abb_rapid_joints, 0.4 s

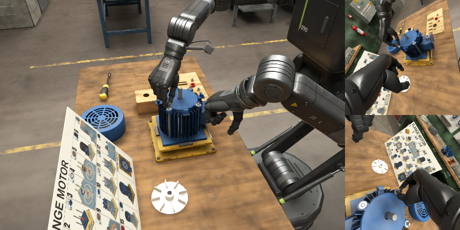R joints 94 1 -99 55 90 -48 12, 608 108 212, 0 0 -100, 71 70 0, 2, tips 15 34 124, 16 57 126, 7 45 63, -10 43 56, -22 42 51. L joints 50 50 -25 96 82 -87 -27, 495 283 243, 0 0 -100, -57 82 0, 22, tips 15 -21 124, 15 -72 125, 6 -44 74, -10 -40 66, -21 -39 59. Torso joints 307. Base. Camera 720 756 702, -15 -76 -64, -98 20 -1
T_ROB_R: MoveAbsJ [93.9,0.9,-98.6,54.7,89.6,-47.7,11.6], vmax, fine, tool0;
T_ROB_R: g_MoveTo 2.4;
T_ROB_R: Set_thumb [15.0,33.6,123.9];
T_ROB_R: Set_index [16.2,56.6,125.6];
T_ROB_R: Set_middle [6.5,45.4,62.8];
T_ROB_R: Set_ring [-10.0,43.1,56.0];
T_ROB_R: Set_little [-21.9,41.9,51.1];
T_ROB_L: MoveAbsJ [50.1,49.7,-25.2,95.8,81.9,-87.3,-26.9], vmax, fine, tool0;
T_ROB_L: g_MoveTo 22.1;
T_ROB_L: Set_thumb [15.1,-21.1,124.5];
T_ROB_L: Set_index [15.4,-72.5,125.2];
T_ROB_L: Set_middle [6.4,-43.9,74.4];
T_ROB_L: Set_ring [-9.7,-40.1,66.2];
T_ROB_L: Set_little [-21.4,-38.9,59.4];
Set_torso [306.9];
Set_base [0.0,0.0,0.0];

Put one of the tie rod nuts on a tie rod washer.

T_ROB_R: MoveAbsJ [93.7,0.7,-98.6,54.4,89.5,-47.6,11.4], vmax, fine, tool0;
T_ROB_R: g_MoveTo 0.0;
T_ROB_R: Set_thumb [16.9,44.2,120.2];
T_ROB_R: Set_index [17.8,45.9,121.9];
T_ROB_R: Set_middle [6.5,45.0,63.1];
T_ROB_R: Set_ring [-10.1,43.4,55.8];
T_ROB_R: Set_little [-21.5,42.0,51.2];
T_ROB_L: g_MoveTo 21.9;
T_ROB_L: Set_thumb [15.1,-21.2,124.5];
T_ROB_L: Set_index [15.3,-73.0,125.2];
T_ROB_L: Set_middle [6.3,-43.9,74.5];
T_ROB_L: Set_ring [-9.7,-40.4,65.8];
T_ROB_L: Set_little [-20.9,-38.8,59.5];
